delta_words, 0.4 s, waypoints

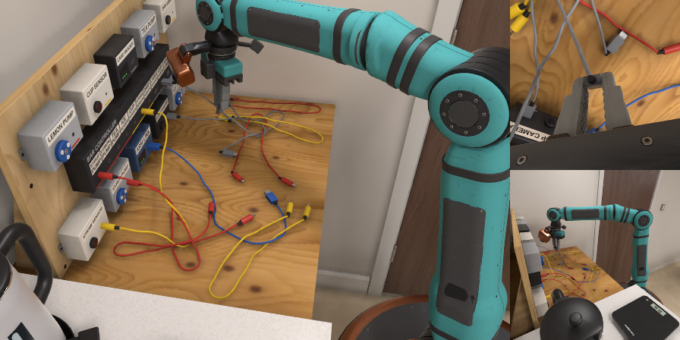R -85 604 962, -5 100 -3, 55 0 -84, 16. Camera 738, -1 65 76, 100 1 0

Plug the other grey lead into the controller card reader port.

R left 10 up 22 near 6 tipnear 7 cw 14 tipleft 15 close 16
